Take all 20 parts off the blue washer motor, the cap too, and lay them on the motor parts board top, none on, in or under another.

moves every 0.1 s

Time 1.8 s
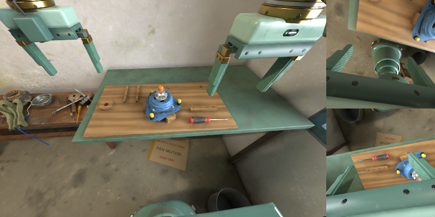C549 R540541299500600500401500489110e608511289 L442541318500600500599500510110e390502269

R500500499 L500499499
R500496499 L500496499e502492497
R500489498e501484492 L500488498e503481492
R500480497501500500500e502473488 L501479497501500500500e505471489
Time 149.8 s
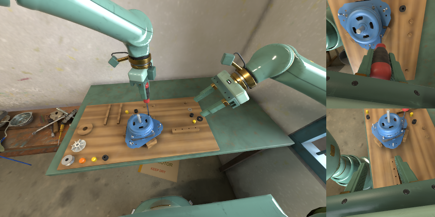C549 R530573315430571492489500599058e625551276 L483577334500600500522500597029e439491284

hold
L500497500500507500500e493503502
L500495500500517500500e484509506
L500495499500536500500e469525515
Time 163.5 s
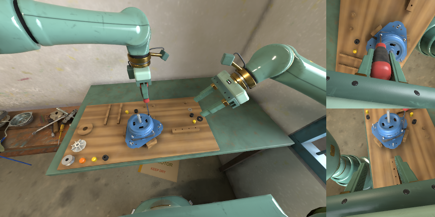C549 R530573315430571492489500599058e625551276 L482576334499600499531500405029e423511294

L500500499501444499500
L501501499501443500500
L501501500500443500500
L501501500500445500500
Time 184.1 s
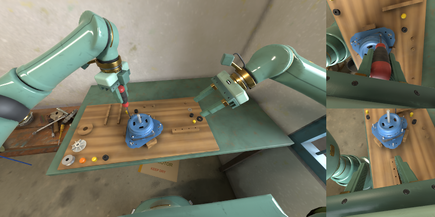C549 R530573315430571492489500599058e625551277 L461577329500600500530500595029e404548292

L499501500500468499500
L499501499500452500500
L500500499501445500500
L500500499501444500500
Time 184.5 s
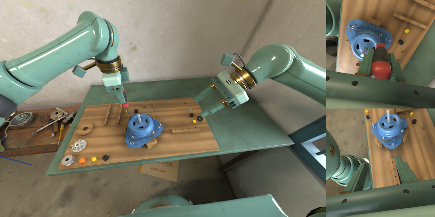C549 R530573315430571492489500599058e625551276 L461577328500600500479501598029e402542291

L500501500500444500500
L500501500500444500500
L500501499500443500500
L500500499500444500500
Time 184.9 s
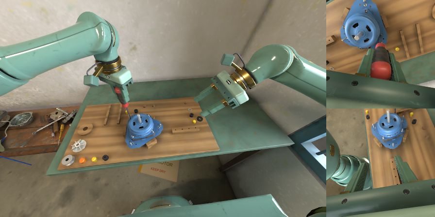C549 R530573315430571492489500599058e625551276 L461577328500600500413500550029e400533290

L500500499500444499500
L501500499500443499500
L501501499500444499500
L501501499499444499500
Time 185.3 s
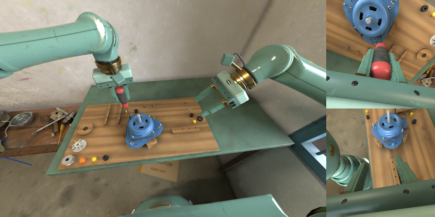C549 R530573315430571492489500599058e625551276 L461577328499600501409500459029e400525288

L501501500499444499500
L501501500500444499500
L501501499500444499500
L502501499500443499500
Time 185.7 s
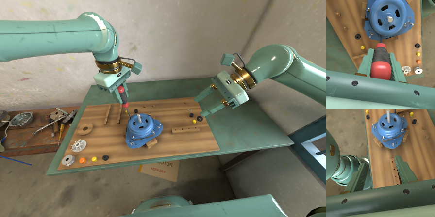C549 R530573315430571492489500599058e625551276 L461577328499600500460500408029e401517287

L502500500500444499500
L501500500500445499500
L501501500500444499500
L501501500501444499500
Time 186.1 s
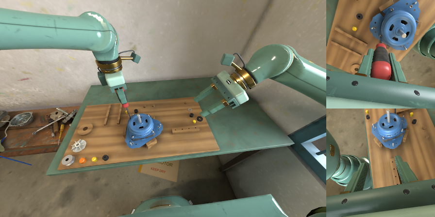C549 R530573315430571492489500599058e625551276 L461577329499600500550500413029e404509285

L501501500501443499500
L500501500500444499500
L500501500500445499500
L501501500500445499500
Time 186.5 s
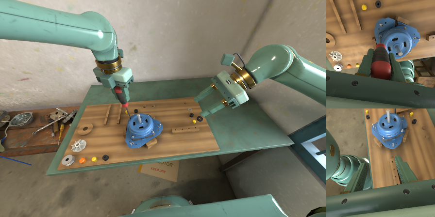C549 R530573315430571492489500599058e625551276 L461577329499600500598500479029e408501283

L501501499500444499500
L501500499500444499500
L501501499500444499500
L501501499500444499500
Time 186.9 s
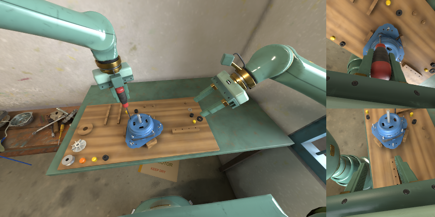C549 R530573315430571492489500599058e625551276 L460577329500600500587501550029e414493281

L501501499500444499500
L501500500500447500500
L501500500500467500500
L501500500501488500500
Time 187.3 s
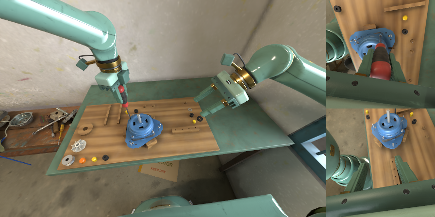C549 R530573315430571492489500599058e625551276 L460577329500600499524501597029e421488278

hold
hold
L500497500500507499500e491505501
L501495500500516499500e481512504
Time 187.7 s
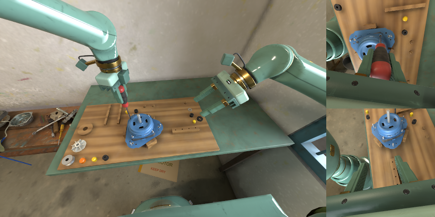C549 R530573315430571492489500599058e625551276 L460577329499600499526501597029e420488278

L501496499500532499500e468526509
L500498499500545500500e464538513
L499500500500551500500
L500500501500552500500
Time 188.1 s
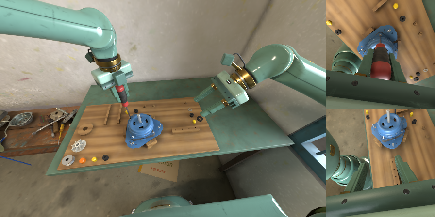C549 R530573315430571492489500599058e626551276 L461576328500600500576500565029e408501283

L501499500500553500500
L501500499500552500500
L500500499500553500500
L500500499500549500500
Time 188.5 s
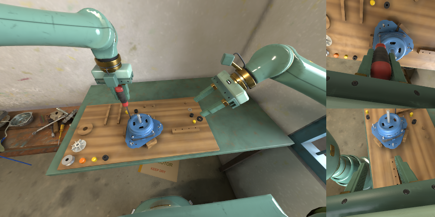C549 R530573315430571492489500599058e625551276 L461576329500600500600500492029e404509285

L500500499500531500500
hold
hold
hold
hold
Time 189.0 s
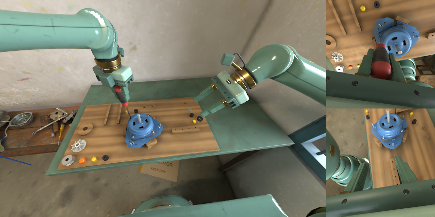C549 R530573315430571492489500599058e625551276 L461576329500600500594500466029e402512286

L499501499
L499503499
L499505499
L500504500500497500500
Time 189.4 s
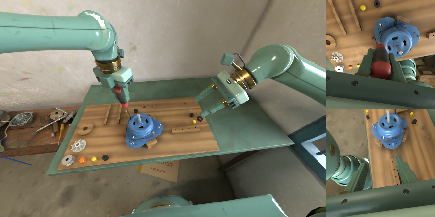C549 R530573315430571492489500599058e625551276 L461577328500600499594500466029e402513286

L500501500501490500500
L500500500501477500500
L499500500501461500500
L499501500500451500500
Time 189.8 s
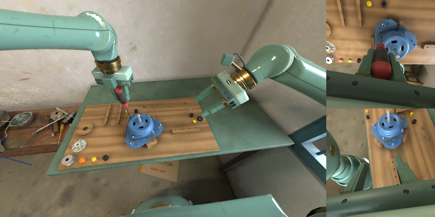C549 R530573315430571492489500599058e625551276 L461577328500600500600500499029e403509285

L500501500500447500500
L500501500500447500500
L500501499500447500500
L500501499500447500500
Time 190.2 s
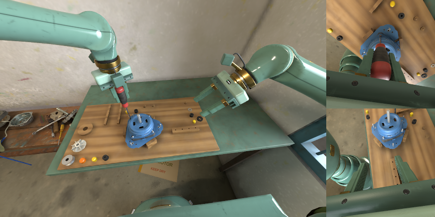C549 R530573315430571492489500599058e625551276 L460577329500600499578500562029e407502283

L500501499500447500500
L500501499500459500500
L500501499500480500500
hold
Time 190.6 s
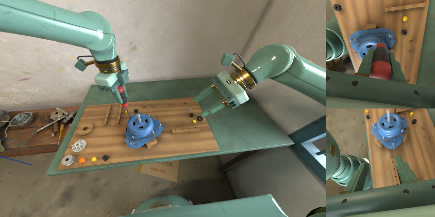C549 R530573315430571492489500599058e625551276 L460577328500600500523500597029e411496281

hold
L500497500500507500500e495506502
L500495500500517500500e491512504
L500495499500535500500e488518506
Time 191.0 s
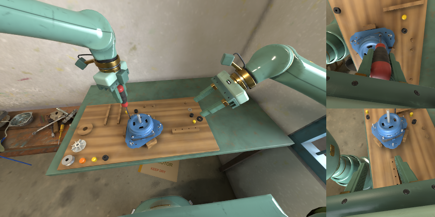C549 R530573315430571492489500599058e625551276 L460577328500600500529500596029e409498282

L501498499500551500500
L501499499500559500500
L501500499500560500500
L501500499500560501500
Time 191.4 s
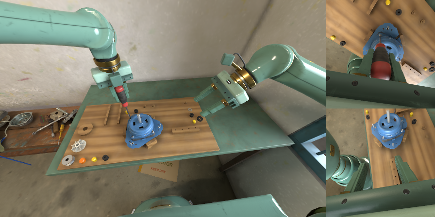C549 R530573315430571492489500599058e625551276 L461576328500600500592500540029e404508284

L500500499500560501500
L500499499500561500500
L500500499500560500500
L500500499500560501500
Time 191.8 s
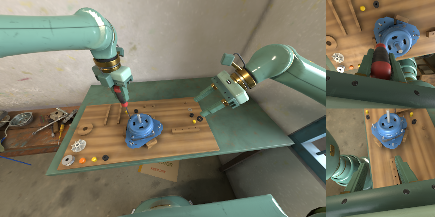C549 R530573315430571492489500599058e625551276 L461576328500600500593500464029e401517286

L500500499500560501500
L500499499500560500500
L499500499500561500500
L499500499500560501500
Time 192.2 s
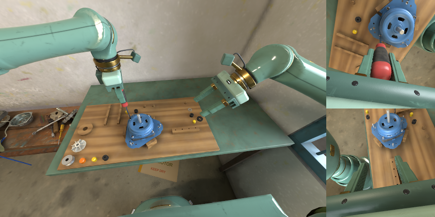C549 R530573315430571492489500599058e625551276 L461576328500600500519500402029e399525288

L499500499500560501500
L500499499500560501500
L500500499500560500500
L500500500500561500500
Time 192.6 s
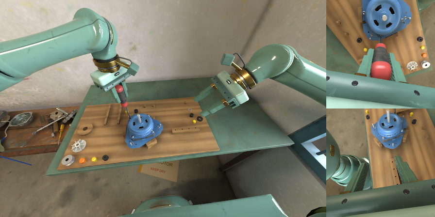C549 R530573315430571492489500599058e625551276 L460576328500600500435500424029e399534289

L499500500500561500500
L500499500500560501500
L500500500500560501500
L500500500500560501500e504511502
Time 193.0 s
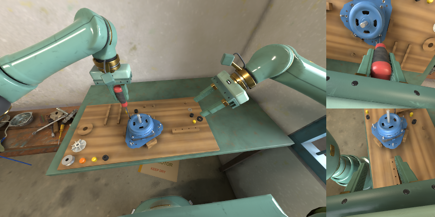C549 R530573315430571492489500599058e625551276 L460576328500600500400500504029e401542291

L500500500499560500500e502503501
L501499500499560500500e502501501
L501499500500560500500e500500500
L501499500500560500500e500500500
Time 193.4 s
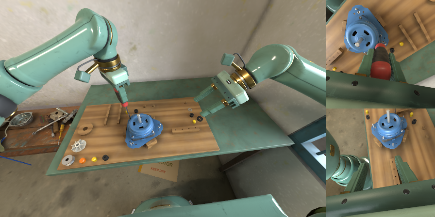C549 R530573315430571492489500599058e625551276 L460576328500600500440500580029e402543291

L500499500500561500500
L501500500500561500500
L501500500500556500500
L501499500500535501500
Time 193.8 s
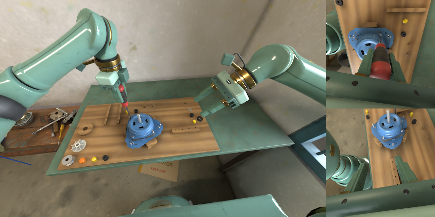C549 R530573315430571492489500599058e625551276 L461576328501600500514500599029e404548291

L500499499500513501500
hold
hold
L500500500
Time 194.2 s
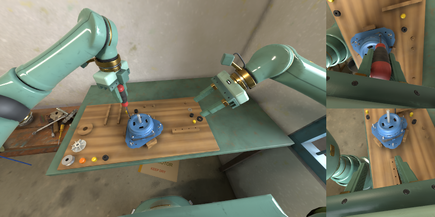C549 R530573315430571492489500599058e625551276 L461576328500600500534500594029e404548292

L500501500
L500502499
L500505499
L499507499500499500500
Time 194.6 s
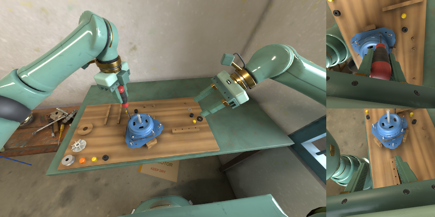C549 R530573315430571492489500599058e625551276 L461577328500600500534500594029e404549292

L499506500500493500500
L499503500500484500500
L499502500500468500500
L499502499500452500500
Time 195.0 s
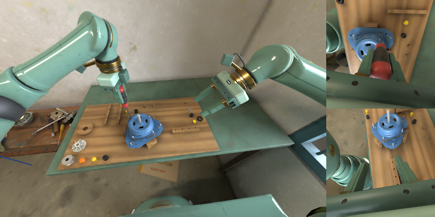C549 R530573315430571492489500599058e625551276 L461577328500600500500500600029e403547291

L499501499500444500500
L499501499500443500500
L499501499499443500500
L500501499499443500500
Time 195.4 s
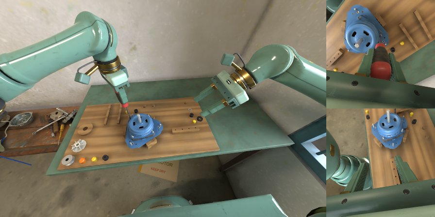C549 R530573315430571492489500599058e625551276 L460577328501600501433500574029e400539290

L500501499499443500500
L500501498499443500500
L500501498499444500500
L501501498499444500500
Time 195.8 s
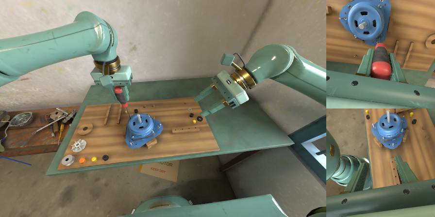C549 R530573315430571492489500599058e625551276 L460577328500600501401500489029e399530289

L501501499499444500500
L501501499499444499500
L501501499499444499500
L501501499499443499500
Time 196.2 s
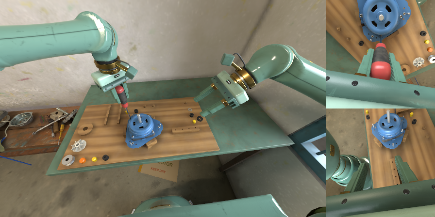C549 R530573315430571492489500599058e625551276 L461577328500600501441500419029e400522288

L501501499500443499500
L501501500500444499500
L501501500500444499500
L501501500500444499500
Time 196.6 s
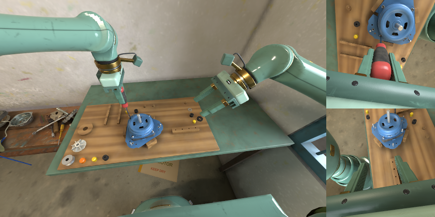C549 R530573315430571492489500599058e625551276 L461577328500600500521501402029e402514286

L501501500500444499500
L501500500500443499500
L501500501500444500500
L501501501500443500500
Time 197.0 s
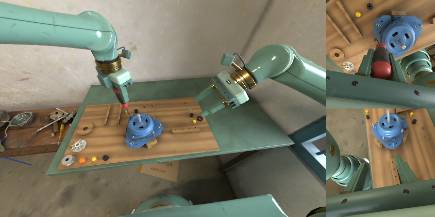C549 R530573315430571492489500599058e625551276 L461577328499600500587500450029e405506284

L501501500500443499500
L500501500501444499500
L500500500500444499500
L501501500500444500500
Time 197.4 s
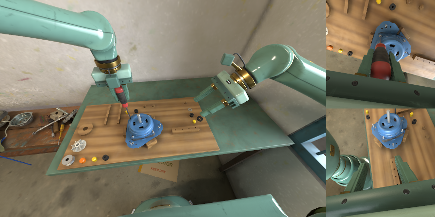C549 R530573315430571492489500599058e625551276 L460577329500600499598500521029e410498282

L501501500500444500500
L500501499501444500500
L500500499501444500500
L500500500500448500500
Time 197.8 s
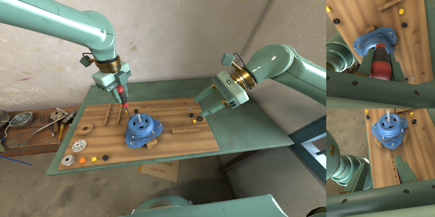C549 R530573315430571492489500599058e625551276 L460577329500600500550500587029e417490279

L500500500500467500500
hold
hold
hold
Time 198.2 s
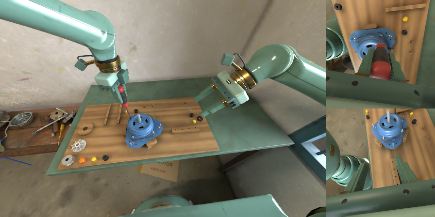C549 R530573315430571492489500599058e625551276 L460577329500600500522500597029e420488278

L500497500500507500500e492504501
L501495500500516500500e483512504
L501496499500535500500e467530510
L500499499500551500500e462543514
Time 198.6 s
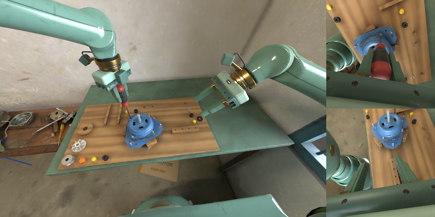C549 R530573315430571492489500599058e625551276 L461576328500600499548501588029e413494281

L498500501500558500500
L499500500500560500500
L501499499500560500500
L501499498500560500500
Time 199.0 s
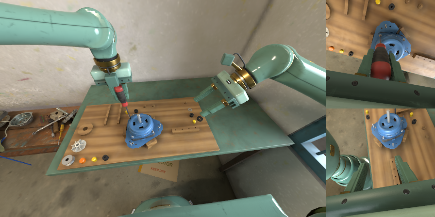C549 R530573315430571492489500599058e625551276 L460576328500600500600500508029e404507284

L500500499500560500500
L500500499500560501500
L500500499500560501500
L500500499500560500500
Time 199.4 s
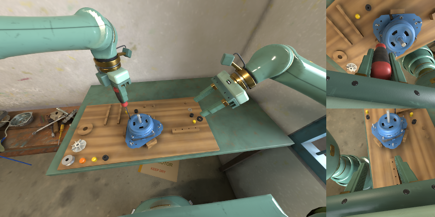C549 R530573315430571492489500599058e625551276 L461576328500600500569500427029e401516287

L500500499500560500500
L500500499500561501500
L500500499500561501500
L500500499500560500500
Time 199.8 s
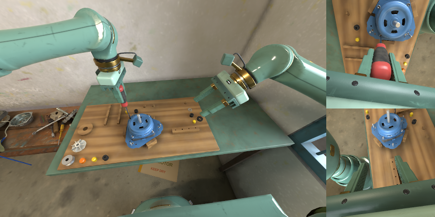C549 R530573315430571492489500599058e625551276 L461576328500600500486500401029e399525288

L499500500500560500500
L499499500500560500500
L500499499500560501500
L500500499500561501500
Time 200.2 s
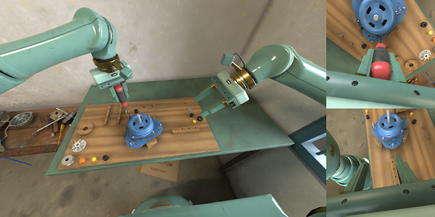C549 R530573315430571492489500599058e625551276 L460576328500600500413500450029e399534289

L500500500500560501500
L500500500500559500500
L501500500499561500500
L501500500500561500500e504511502
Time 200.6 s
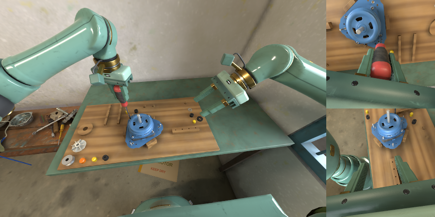C549 R530573315430571492489500599058e625551276 L460576328500600500403500526029e401542291

L500499500500560500500e501502501
L500499499500559500500e500499500
L500499499500559500500e500499500
L501499499500560500500
